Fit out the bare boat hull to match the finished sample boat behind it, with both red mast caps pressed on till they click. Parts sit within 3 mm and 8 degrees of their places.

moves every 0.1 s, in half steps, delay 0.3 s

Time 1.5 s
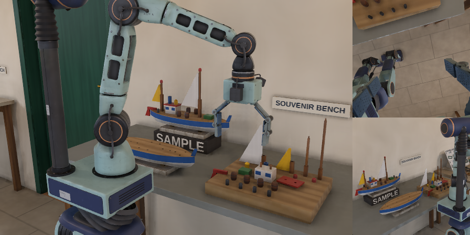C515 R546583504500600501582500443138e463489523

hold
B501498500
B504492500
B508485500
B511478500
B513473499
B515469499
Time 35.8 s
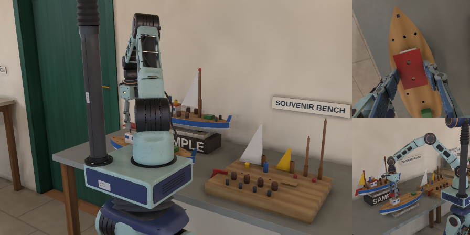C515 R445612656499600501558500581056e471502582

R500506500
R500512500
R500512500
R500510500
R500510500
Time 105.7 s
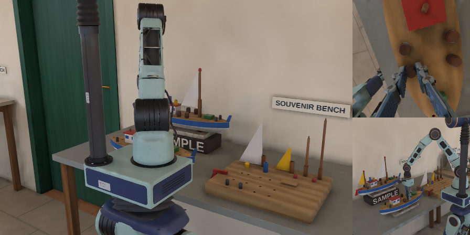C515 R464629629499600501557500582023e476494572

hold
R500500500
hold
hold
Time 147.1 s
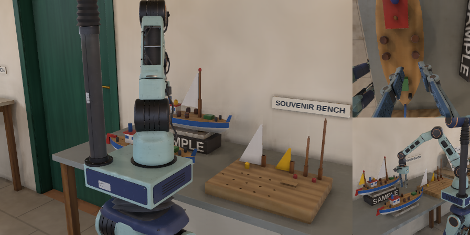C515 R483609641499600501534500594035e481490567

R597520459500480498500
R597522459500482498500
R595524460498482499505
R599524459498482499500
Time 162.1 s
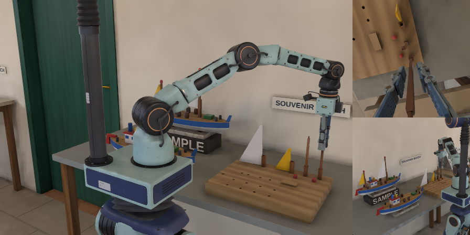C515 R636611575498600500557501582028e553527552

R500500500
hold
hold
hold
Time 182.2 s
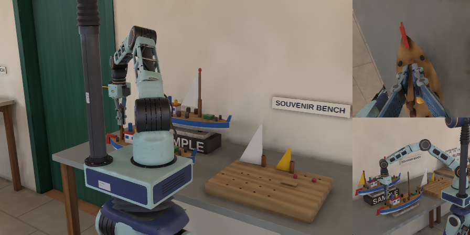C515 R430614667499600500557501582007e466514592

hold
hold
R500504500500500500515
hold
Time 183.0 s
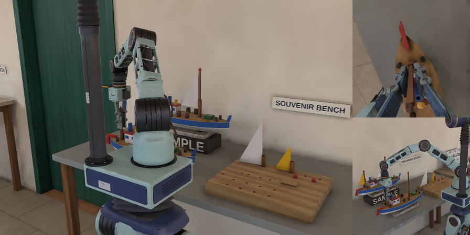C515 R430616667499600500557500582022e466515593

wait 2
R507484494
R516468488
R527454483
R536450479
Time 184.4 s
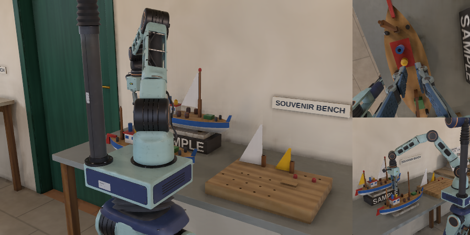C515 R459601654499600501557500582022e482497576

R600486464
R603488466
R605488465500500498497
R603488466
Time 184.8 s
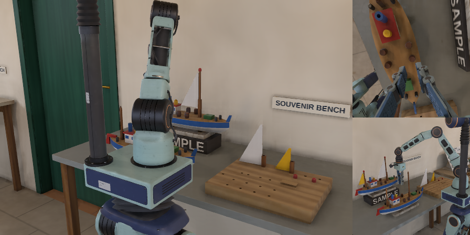C515 R481598647499600500557500582026e490491567

R600488464
R598488465
R598486465
R600488464
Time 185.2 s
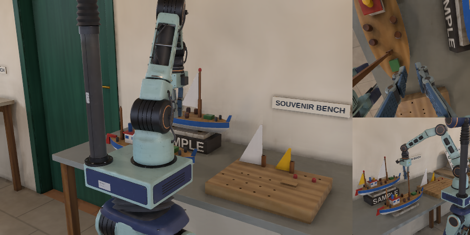C515 R503596639499600501557500582023e496488560

R602490462
R602490462500500498505
R598492463
R600492462
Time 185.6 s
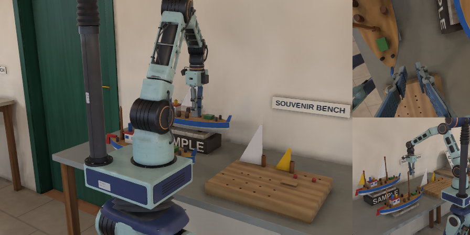C515 R525593631499600500557500582023e501487555

R602494462498500499497
R599496461
R599496461
R599494459
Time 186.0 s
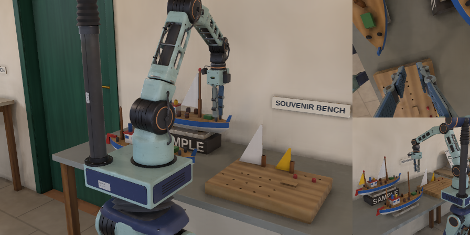C515 R546591623500600500557500582025e507488552

R600498456
R600502456
R598508457500500500504
R595510458
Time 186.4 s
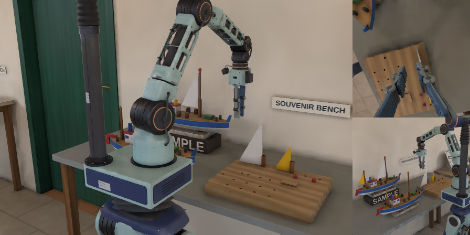C515 R568590614500600499557501582025e515491551

R594516454
R592522454500500498497
R586538456
R577552460
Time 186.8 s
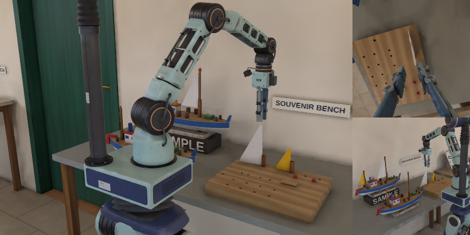C515 R589593604499600499557501582029e526496550

R558568467
R539576474
R517566487
R505550495
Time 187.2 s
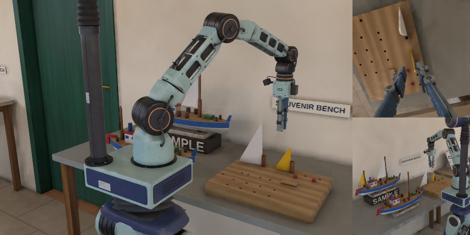C515 R605604595499600499557501582026e537505549

R500526500
R500510500
R500504500
hold
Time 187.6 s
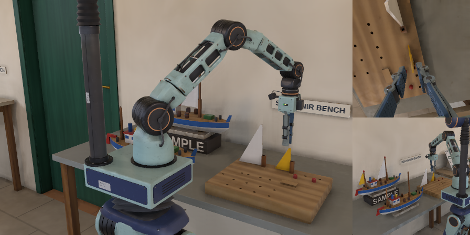C515 R608615594500600499557501582026e541509550

hold
hold
R499518502501502498500
R499540504
R499564502
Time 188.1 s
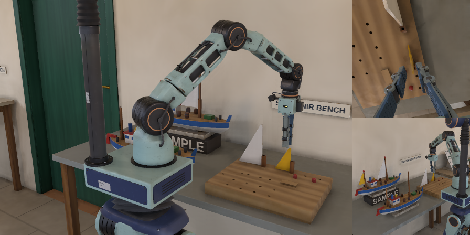C515 R608615594500600499557501582026e541509550

R500576500
R500570500
R502550500
R502524500
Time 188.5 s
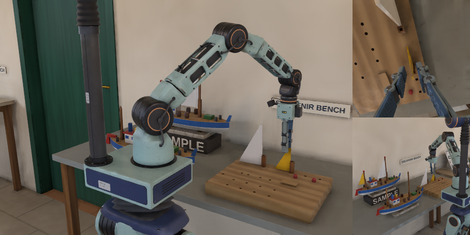C515 R608625594501600500558500582026e544513552

R500508500
hold
R500500500500500500474
R500500500
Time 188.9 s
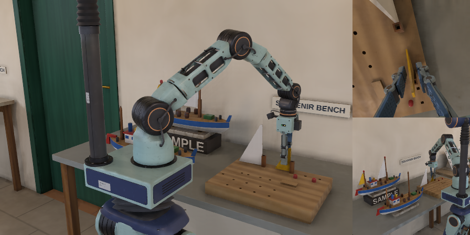C515 R608634594501600500558500582026e546516553

hold
hold
hold
hold
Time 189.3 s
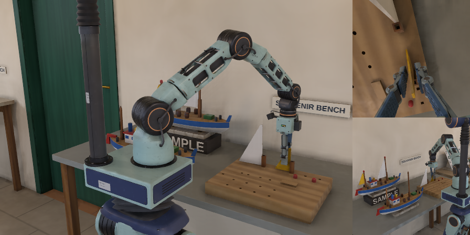C515 R608634594501600500558500582008e546516553

hold
hold
R500482500
R500464500
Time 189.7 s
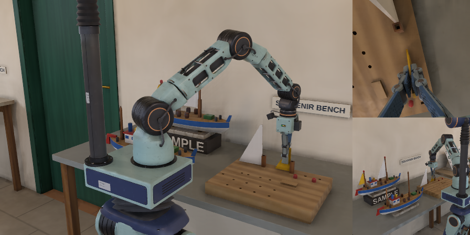C515 R608634594501600500558500582003e546516553

R500450500
R498444500
R492430502
R480418501
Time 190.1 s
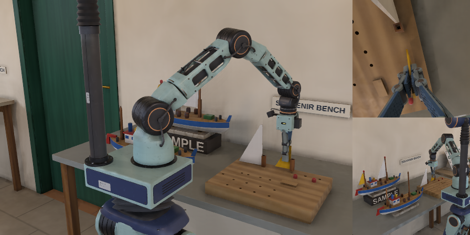C515 R608629594501600500558500582003e544513552

R455414503
R434418508
R420428516
R410442521
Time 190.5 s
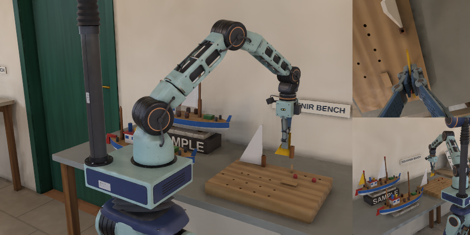C515 R605613594501600500558499582003e536504549

R402450527
R398458530
R399462532
R399466534
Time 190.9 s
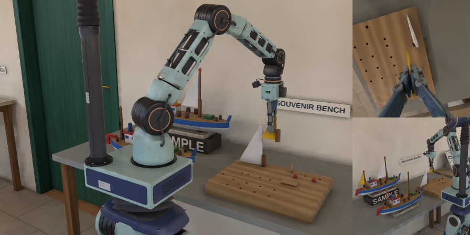C515 R587599598502600500558499582003e522492546

R398470536
R398474538
R399476540
R397476542501500504500
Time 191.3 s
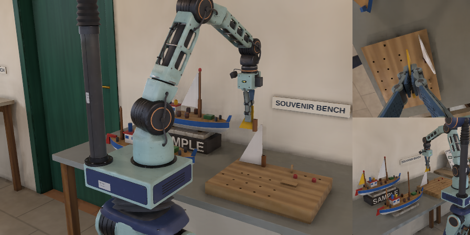C515 R564591605502600500558499582003e509485544

R398478544
R398478544
R398480544
R400480544
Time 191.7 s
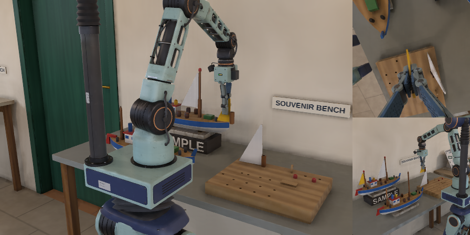C515 R542585614501600500558499582003e500483543

R400482546
R398482546
R399482548
R401484548
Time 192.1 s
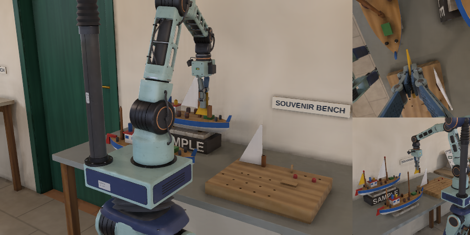C515 R520581624501600500558500582003e494482545

R403484549
R403486549
R401486550
R401488550
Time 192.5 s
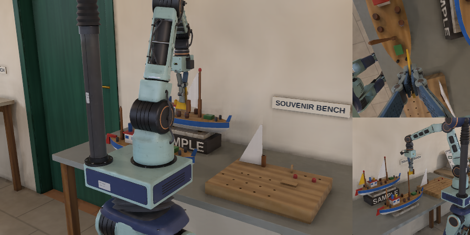C515 R499577634501600500558500581003e491483551

R399488550
R401490550
R397488551
R397488551
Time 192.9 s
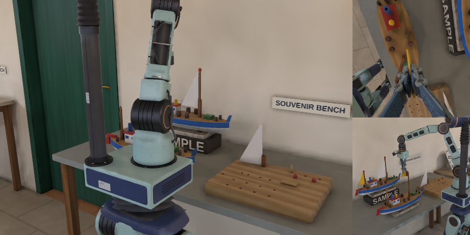C515 R477574645501600500558500582003e488487561

R399490548
R399492550
R399496550
R401500550
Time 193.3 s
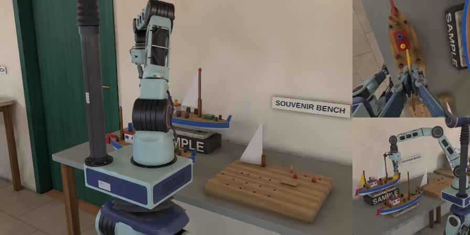C515 R455571656500600500558500581003e480495574

R405506547503500503500
R418514541
R443522529
R471528516
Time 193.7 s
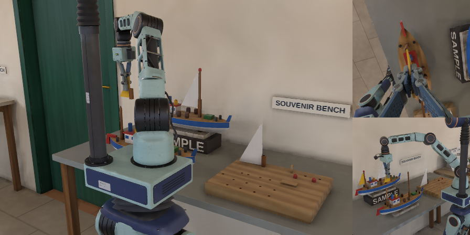C515 R433571666500600500558500582003e467509588

R491520506
R499508502
R500502502
R500502500
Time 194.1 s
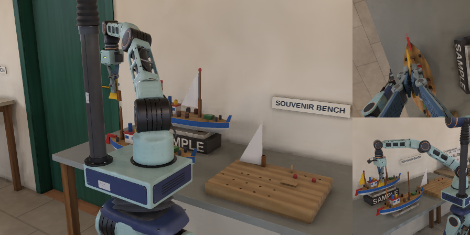C515 R423575671499600500558500582003e461516592

hold
hold
hold
R504504499
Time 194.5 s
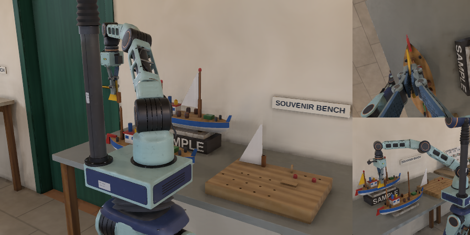C515 R423576672499600501558500582003e461516592

R507508496498500499500
R509510496
R507510496
R503508497
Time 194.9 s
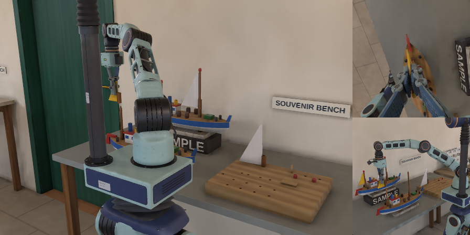C515 R423577671499600500558500582003e462516592

R501508498
R500512500
R500512500
R500512500
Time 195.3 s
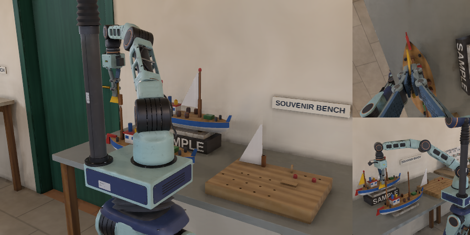C515 R424579671500600500558500582003e463515592

R500512500
R500512500
R500510500
R500508502
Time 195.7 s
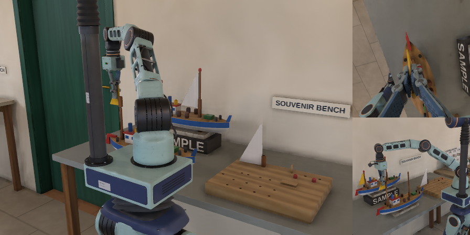C515 R424582671500600500558500582003e463515592

R500508502
hold
R500502500
hold
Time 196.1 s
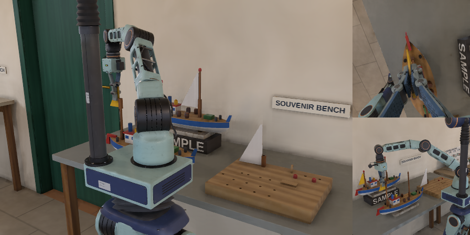C515 R424584671500600500558500582003e463515592

hold
R500516500
R500534498
R500550500
R500560500
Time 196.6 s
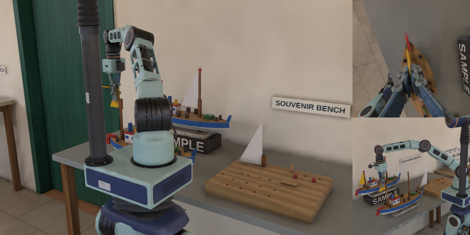C515 R424585671500600500558500582003e464515592

R500566500
R500566500
R500560500
R500554500
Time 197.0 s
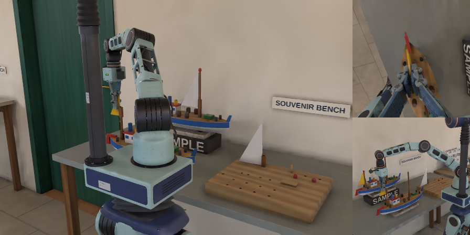C515 R424598671500600500558501582003e464517593

R500542500
R500528500
R500512500
hold
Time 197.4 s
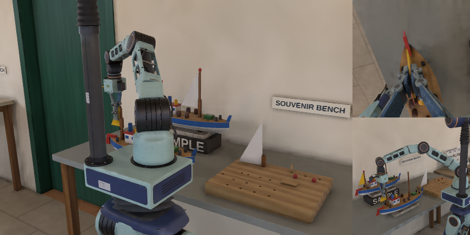C515 R424609671500600499558501581003e465520595

hold
R500502500500498500516
hold
R500502500500500500500
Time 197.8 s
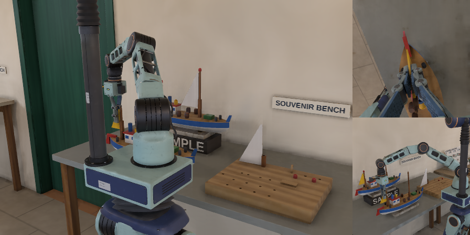C515 R424611671500600500558500581003e465520596

hold
hold
hold
hold
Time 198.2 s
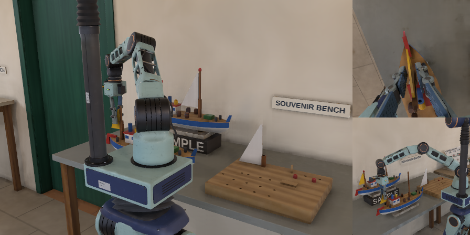C515 R424611671500600500558500582022e465520596

hold
R514488490
R530476480
R546462470
R557456465
R571462470
R585474479
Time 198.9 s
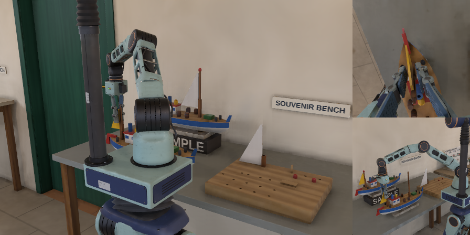C515 R429608668500600500557500582022e469513592

R599484477
R605488474
R606488471
R608488471498500499504
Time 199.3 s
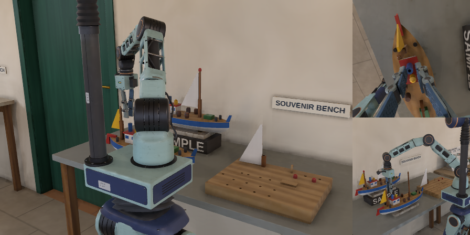C515 R445601662499600500558500582022e479503583

R606488469
R605490467
R607492465500500498497
R606492463
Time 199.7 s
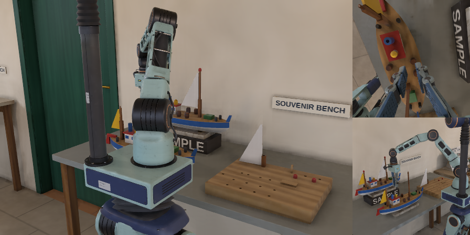C515 R468598656499600500558500582026e489496575

R606490463
R604492463498500499500
R606494461
R603494460
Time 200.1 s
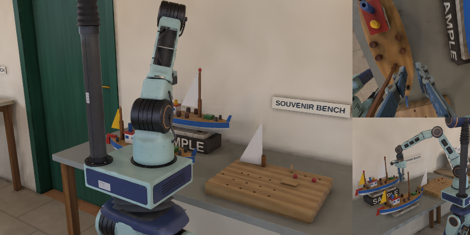C515 R491596648500600500557500582023e497492566

R603492460500500498505
R603492460
R605492459
R603492460
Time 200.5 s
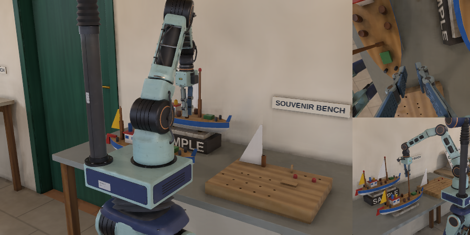C515 R514595639500600499557500582023e503489559

R603494458
R603494458498500499500
R603494458
R605494457500500498503
